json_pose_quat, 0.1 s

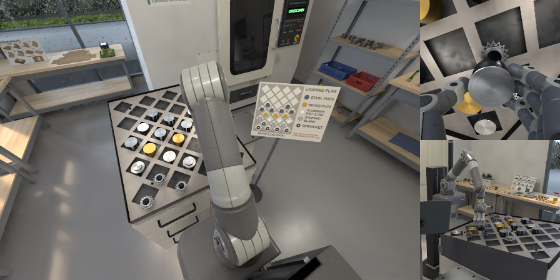R 636 -195 130, 10 0 -99, 41 -91 4, 68, tips 0 -44 176, 30 36 178, 0 47 179, -30 35 178. Base. Head -27 48. Camera 12 120 797, 60 -31 -74, -45 -89 0
{"arm": {"position": [0.636, -0.195, 0.130], "rotation": [0.010, 0.977, 0.208, 0.051], "gripper": 0.068, "thumb": [0.000, -0.044, 0.176], "index": [0.030, 0.036, 0.178], "middle": [0.000, 0.047, 0.179], "ring": [-0.030, 0.035, 0.178]}, "base": [0.000, 0.000, 0.000], "head": [-0.472, 0.834]}

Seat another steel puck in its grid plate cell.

{"arm": {"position": [0.684, -0.221, 0.143], "rotation": [0.013, 0.978, 0.199, 0.060], "gripper": 0.053, "thumb": [0.000, -0.014, 0.168], "index": [0.030, 0.023, 0.174], "middle": [0.000, 0.026, 0.175], "ring": [-0.030, 0.024, 0.175]}}
